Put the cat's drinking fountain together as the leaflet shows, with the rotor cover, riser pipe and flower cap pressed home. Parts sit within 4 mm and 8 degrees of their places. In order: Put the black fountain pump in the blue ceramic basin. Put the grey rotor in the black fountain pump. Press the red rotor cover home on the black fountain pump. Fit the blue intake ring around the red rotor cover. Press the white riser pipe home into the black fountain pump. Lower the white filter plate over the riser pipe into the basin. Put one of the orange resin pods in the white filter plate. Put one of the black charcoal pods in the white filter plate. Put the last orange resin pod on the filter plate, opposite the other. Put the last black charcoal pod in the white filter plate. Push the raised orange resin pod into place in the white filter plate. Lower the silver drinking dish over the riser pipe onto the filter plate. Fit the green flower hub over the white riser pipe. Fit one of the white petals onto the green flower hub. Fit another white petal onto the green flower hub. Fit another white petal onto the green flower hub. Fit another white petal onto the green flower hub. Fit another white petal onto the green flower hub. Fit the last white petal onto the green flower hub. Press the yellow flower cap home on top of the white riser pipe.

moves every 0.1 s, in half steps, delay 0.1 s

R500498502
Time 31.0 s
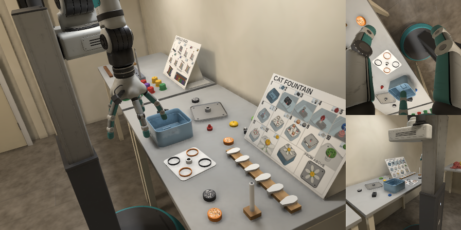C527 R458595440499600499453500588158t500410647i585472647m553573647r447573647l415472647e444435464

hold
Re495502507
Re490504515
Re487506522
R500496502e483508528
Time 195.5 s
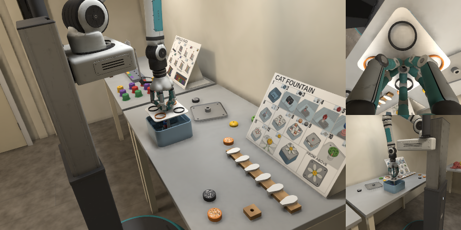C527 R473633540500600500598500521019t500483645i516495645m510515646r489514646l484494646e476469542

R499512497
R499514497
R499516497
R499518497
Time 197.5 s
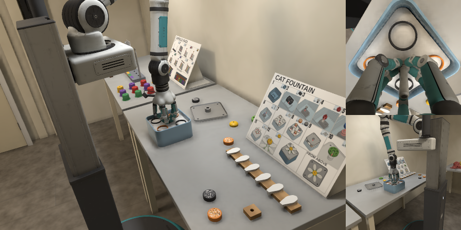C527 R473649540500600500598500521019t500484645i516495646m511515646r490514646l484495646e483486549

hold
R501506496
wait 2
R499502497t500507497i491501496m490490493r507491494l511507493
R499500497t500499500i499500500m500499500r500499500l501500500
R499498496i501500500m501500500r500501500l499500500
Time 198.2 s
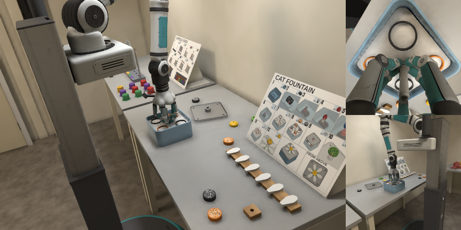C527 R473649540500600500598500521020t500483646i517495646m511515646r489515646l483494646e483486549

R499494496m500501500
R499492497t500500499i500500499r500500499
R499490497t500499499i500499499m499501499r499500499l499500499
R499482497t500495500i504498500m502504499r497503500l495499500
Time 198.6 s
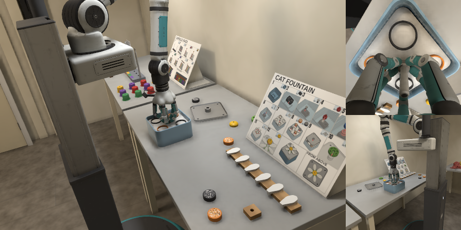C527 R473649540500600500598500521023t500481646i519495646m513517647r489516646l482494647e482485549

R501472498t500490501i510496500m505507499r494508500l489497500
R499460497t500488501i512496501m507509500r493510501l488496500
R499450497t500488501i512496501m507510501r493510501l488496501
R499446497t500490501i510497501m506508501r494509501l490497501
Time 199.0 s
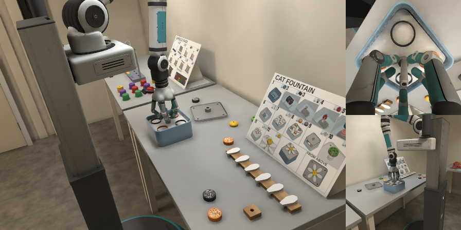C527 R473642540500600500598500521043t500470646i528491646m517524646r482524646l472491646e479476545

R499448497
R500456500
R500466500
R499482497
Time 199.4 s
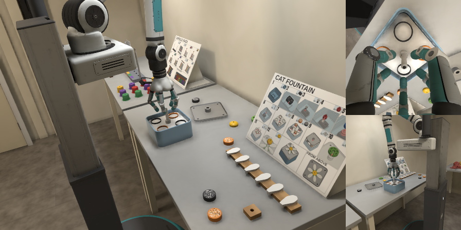C527 R473631540500600500598500521059t500462647i536489647m522530647r478531647l464488647e474466541

hold
R501498498
R501498498
R502498494
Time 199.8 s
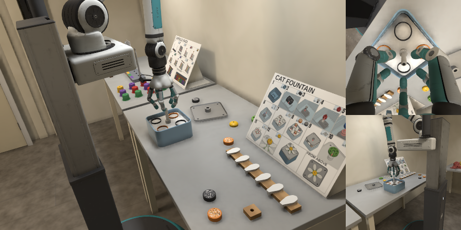C527 R473630540500600500598500521060t500462647i536488647m522531647r478531647l464488647e474465540

R509498478500502500500
R520498456
R537496432500504500500
R549496415500506500500
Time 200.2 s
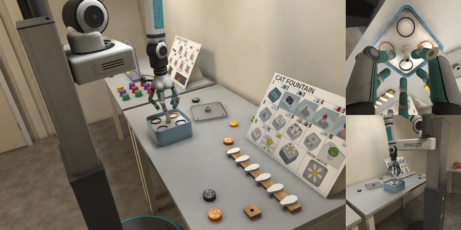C527 R477630534500600500598500520060t500462647i536488647m522531647r478531647l464488647e481465533

R551496407500506500500
R547496406500506500500
R543500405498506499500
R540504403499506497500
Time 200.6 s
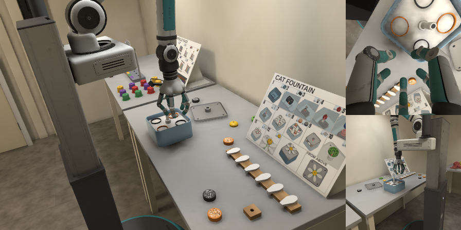C527 R487629517499600501599500516060t500462647i536488647m522531647r478531647l464488647e489465517

R531508403499506497500
R526510401498506499500
R522514400498506499500
R518516399500508500500
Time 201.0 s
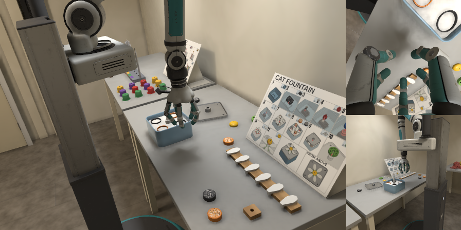C527 R494631495500600500599500512060t500462647i536488647m522531647r478531647l464488647e496466495

R518516399500508500500
R518516399498506499500
R515516400498506499500
R517516401498506499500
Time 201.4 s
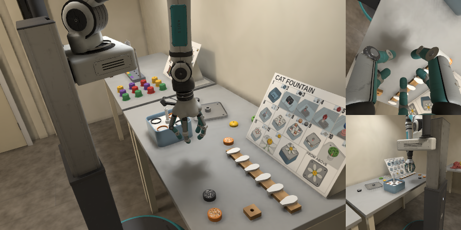C527 R499635470500600501600500506060t500462647i536488647m522531647r478531647l464488647e496471468

R515516400498506499500
R516516398498508499500
R516516398500508500500
R517516401500506500500
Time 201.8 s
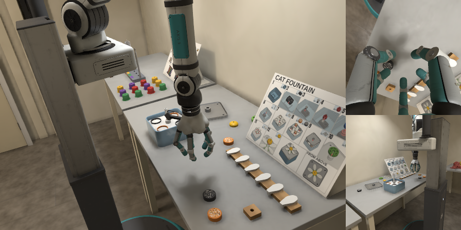C527 R502639448500600500600500501060t500462647i536488647m522531647r478531647l464488647e492476452

R516516400500506500500
R514516397500506500500
R516516398498506499500
R517518402498506499500
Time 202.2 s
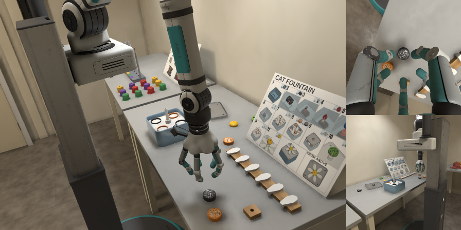C527 R506642429500600501600500497060t500462647i536488647m522531647r478531647l464488647e488480442

R511530420498506499500
R506542441
R504544470
R501540490
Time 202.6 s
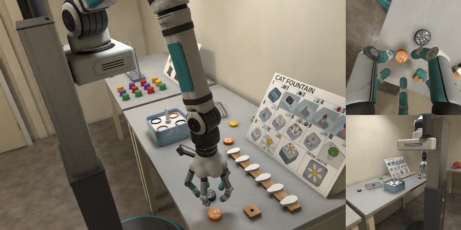C527 R509651410500600501600500493060t500462647i536488647m522531647r478531647l464488647e486492432

R500532500
R499524502
R499514502500502500500
hold
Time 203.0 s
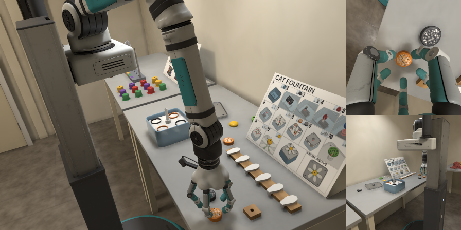C527 R509657409500600500600500493060t500462647i536488647m522531647r478531647l464488647e487497431

hold
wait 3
R499498504
hold
hold
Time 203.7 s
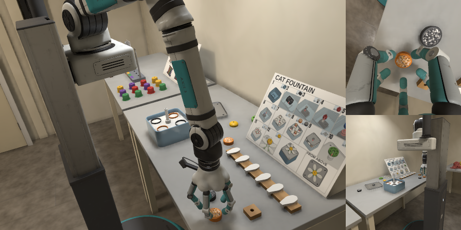C527 R509658409500600500600500492060t500462647i536488647m522531647r478531647l464488647e487498431

hold
R498504499t500504500i496501500m498497500r502497500l504501500
R498512499t500505498i493502498m496494498r504494498l507502498
R500520500t500502500i498500500m499499500r501499500l502501500
R502522501t500501500i499500500m500499500r501499500l501500500
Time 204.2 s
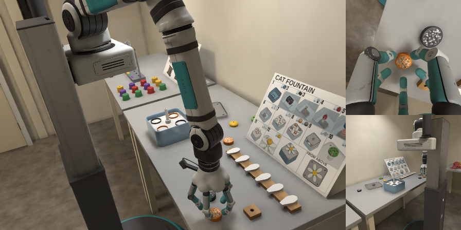C527 R509660409500600500600500492052t500466646i532490646m520527646r480528646l468490646e488500430

R502520501
R497516501
R498512499
R498508499
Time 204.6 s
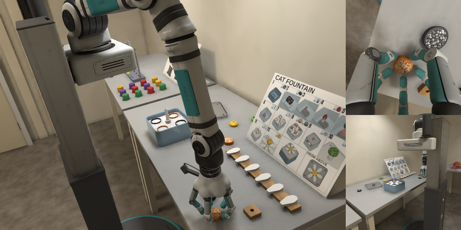C527 R509664409500600500600500492052t500466647i532489647m520527646r480528646l468489647e488504430

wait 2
R499498502
hold
Rt500502500i498501500m499499500r501499500l502501500
Rt500505500i495502500m497496500r503496500l505502500
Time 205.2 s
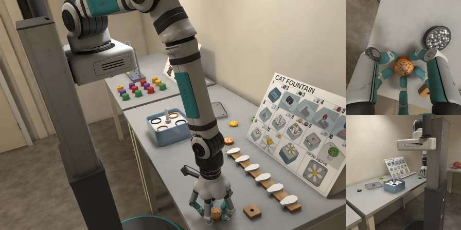C527 R509665409500600500600500492051t500467647i532489647m520527646r480528646l468489647e488505430

Rt500505500
Rt500505500i495502500m497496500r503496500l505502500
Rt500504500i495502500m497496500r503496500l505502500
Rt500501499i498501499m499499499r501498499l502501499
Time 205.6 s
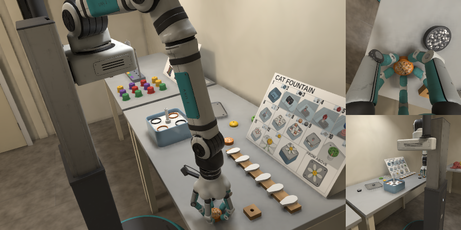C527 R509665409500600500600500492041t500472647i527492647m517523647r483524647l473491647e488505430

Rt500504498i493502497m496495497r504494497l507502497
Rt500508496i489503494m493491494r507490494l512504494
Rt500509496i487504494m492489494r508489494l513504494
Rm492490495
hold
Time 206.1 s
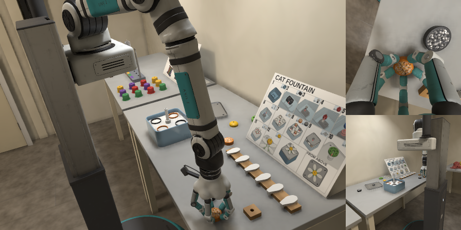C527 R509665409500600500600500492039t500473646i526492646m516522646r484523646l474492646e488505430

hold
R499494502
R499488502
R497482501
R497476501
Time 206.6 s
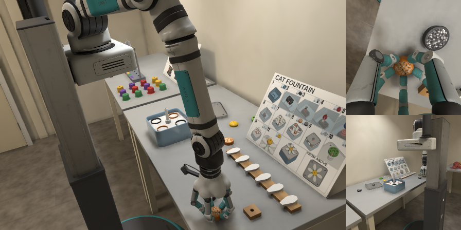C527 R509663409500600500600500492039t500473646i526492646m516522646r484523646l474492646e488503430

R500470500
R499468502
R497478501
hold
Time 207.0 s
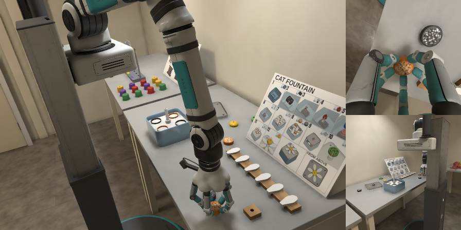C527 R509658409500600500600500492039t500473646i526492646m516522646r484523646l474492646e487498431

hold
hold
R498488518
R496478539
R494466557
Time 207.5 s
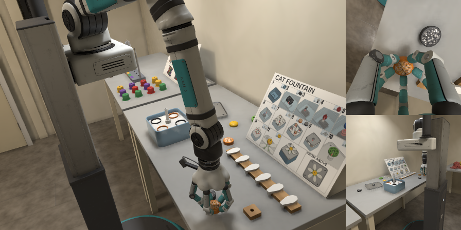C527 R509657410500600500600500492039t500473646i526492646m516522646r484523646l474492646e487497431

R492456571
R491452579
R491454581
R491456581
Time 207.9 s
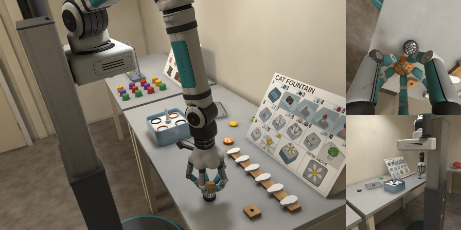C527 R508647427500600500600500492039t500473646i526492646m516522646r484523646l474492646e490483442

R486460582
R481470584
R476480589
R469488589
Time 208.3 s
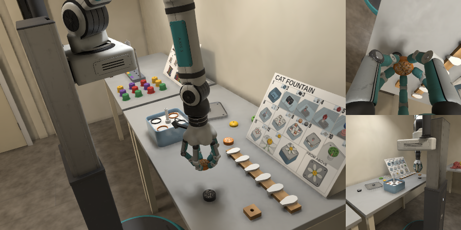C527 R505640443500600500600500492039t500473646i526492646m516522646r484523646l474492646e492477451

R466492586
R466494586
R468496586
R468498586
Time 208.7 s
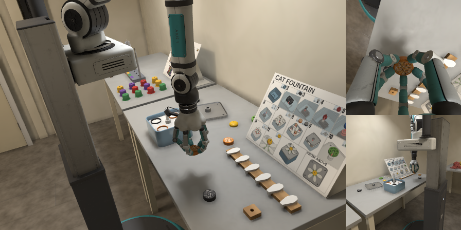C527 R498638464500600500600500492038t500473646i525492646m516522646r484522646l474492646e497474467

R466498586
R466496586
R466496586
R467498584m494491496r507490495
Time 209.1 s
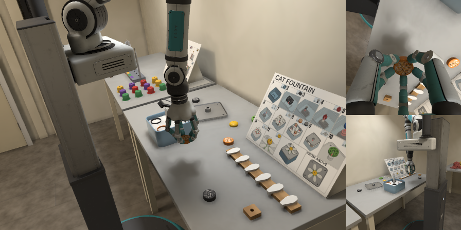C527 R492638481500600500600500492038t500473646i525492646m516522646r484522646l474492646e500474480

R465498583
R461498582
R457498581
R451498579
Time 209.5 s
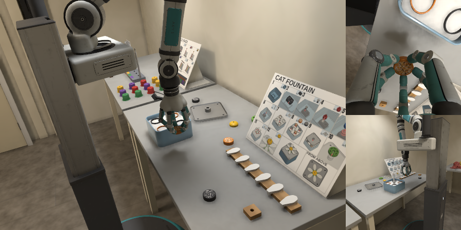C527 R484638500500600499600500492038t500473646i526492646m517522646r484522646l475492646e501474502

R451498574
R451502568
R457504562
R465506550
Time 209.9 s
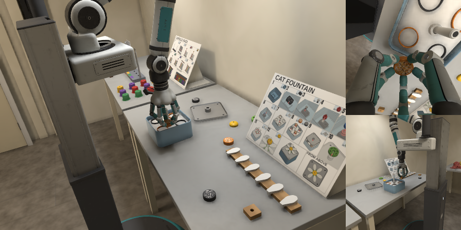C527 R473638518500600499600500492038t500473646i526492646m517522646r484522646l475492646e490476532

R474508536
R483514520
R491518510
R497518501
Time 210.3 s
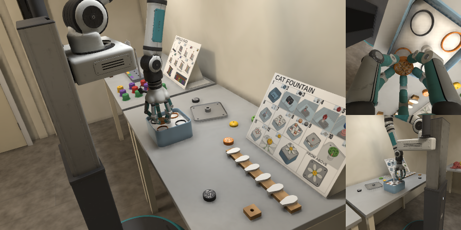C527 R468640525500600500600500492038t500473646i526492646m517522646r484522646l475492646e486478540

R500514500
hold
R499500497
hold
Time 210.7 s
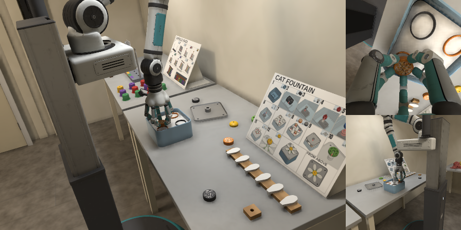C527 R467643526500600500600500492038t500473646i526492646m517522646r484522646l475492646e487482542

hold
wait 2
R500500494
hold
hold
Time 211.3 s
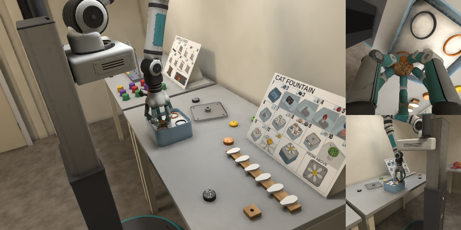C527 R467643526500600500600500492038t500473646i525492646m517522646r484522646l475492646e487482542

hold
R499504497
R499510497
R499512497
R499512496
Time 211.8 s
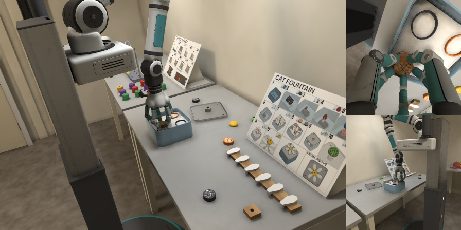C527 R467645525500600500600500492038t500473646i525492646m517522646r484522646l475492646e488484542

R499510497
R499508497
R499506497i489505495m493491495l512505494
R499504497
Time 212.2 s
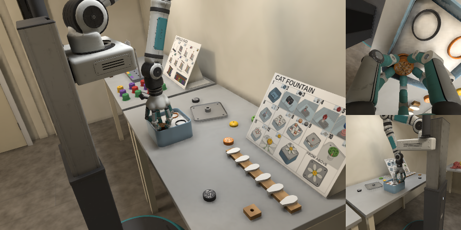C527 R467647525500600500600500492038t500473646i525492646m517522646r484522646l475492646e489487543

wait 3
Rt500504499i494502498m496495498r503495498l506502498
Rt500499500i499500500m500499500r500499500l501500500
Ri501500500m500501500r500501500l499500500
Rm500501500r500501500
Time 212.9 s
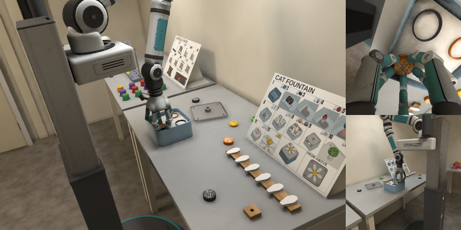C527 R467648525500600500600500492040t500472646i526491647m517522646r483523646l474491647e489487543

Rt500500499i501500499m500501499r500501499l499500499
Rt500499500
R499494497
R499488496
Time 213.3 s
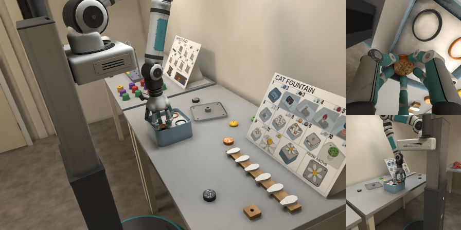C527 R467648525500600500600500492043t500471646i528491646m517524646r483524646l473491646e489487543

R499480496i501500501m500500501r499500501l499500501
R499470497t500499501i501499501m501501501l498499501
R501468498t500498501i501499501
R499470497
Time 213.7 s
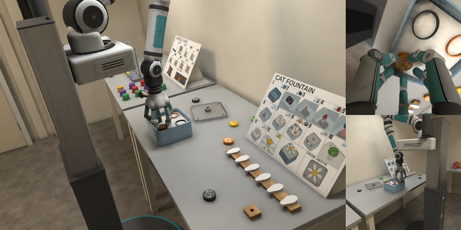C527 R467643525500600500600500492044t500470646i529491647m518524646r482525646l472491646e487481541

R499478497
R499488497
R499496497r500501500
hold
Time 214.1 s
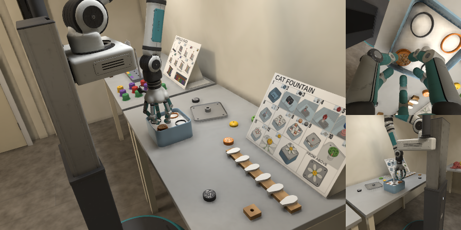C527 R467639525500600500600500492045t500469647i529490647m518524646r482525646l471490646e485477540

hold
R511498478500498500500t500497500i503499500m502503500r498502500l497499500
R526496458500494500500t500493500i507498500m504506500r496505500l493498500
R540492435500492500500l494498500
R549490421500492500500
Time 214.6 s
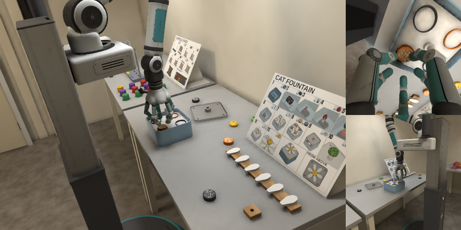C527 R471639520500600500600500495054t500465647i533489647m520528646r480528646l467489646e493477528

R555492415500492500500
R555494413501490498500
R552498410499490497500
R545502405498490499500
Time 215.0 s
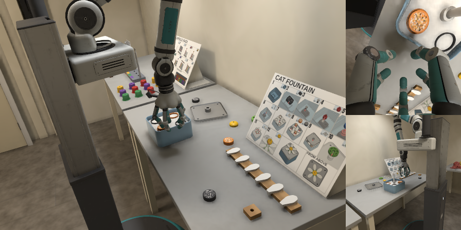C527 R483637501500600501600500502059t500462647i536488647m522530646r478530647l465488647e501474500

R540506403498492499500
R534512402498492499500
R532514401498492499500
R534514402498492499500
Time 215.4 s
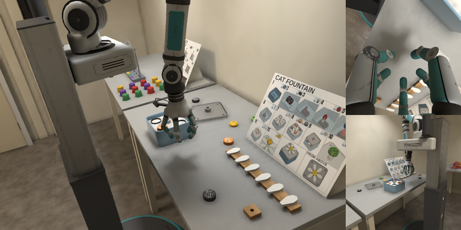C527 R492639480500600501600500509059t500462647i536488647m522530646r478530647l465488647e501476475

R531514403498492499500
R531512403498490499500
R531512403500490500500
R531512403500492500500
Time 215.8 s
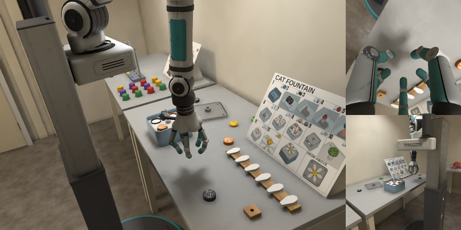C527 R498642461500600500599500515059t500462647i536488647m522530646r478530647l465488647e497478461

R529514404498492499500
R531514405498492499500
R527522416500494500500
R522530433500494500500
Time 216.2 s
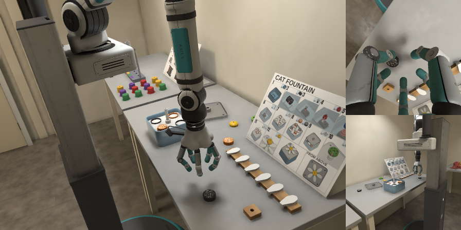C527 R505646437500600500598500521059t500462647i536488647m522530646r478530647l465488647e492484445

R511538459
R506540481
R502534494
R498526499
